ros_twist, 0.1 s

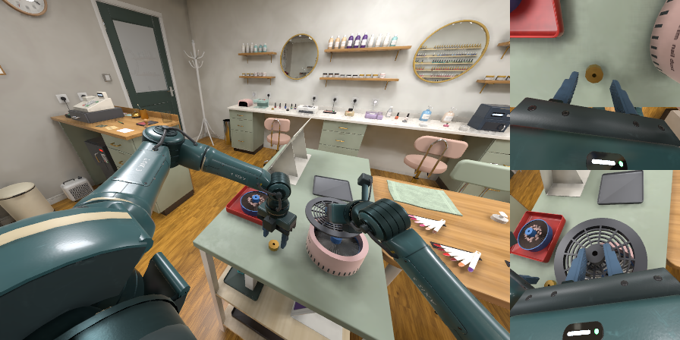R 554 110 154, 62 46 -64, 59 -80 0, 30. L 425 239 52, 0 -1 -100, -1 -100 1, 58. Base. Head 39 30. Camera 99 57 527, 67 54 -51, 63 -78 0

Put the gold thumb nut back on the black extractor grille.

right_twist: {linear: {x: -0.052, y: -0.085, z: -0.008}, angular: {x: 0.00, y: 0.00, z: 0.00}}
right_gripper: {position: 0.000}
left_twist: {linear: {x: 0.004, y: 0.006, z: -0.073}, angular: {x: -0.01, y: -0.01, z: -0.65}}
left_gripper: {position: 0.058}
cmd_vel: {linear: {x: 0.000, y: 0.000}, angular: {z: 0.00}}
head: {pan: 0.00, tilt: 0.00}
